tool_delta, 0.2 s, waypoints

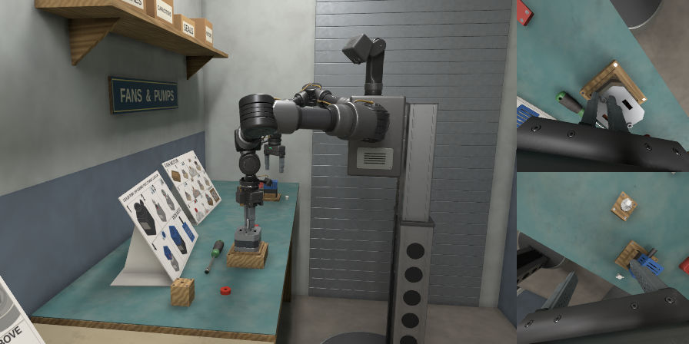R 79 358 1982, 0 100 0, -63 -1 77, 94. L -30 427 1324, 0 100 0, 46 0 -89, 17. Base. Camera 1344, 0 19 98, 100 0 0

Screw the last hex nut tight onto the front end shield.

R500500500 L500500500500500445500 B500500500
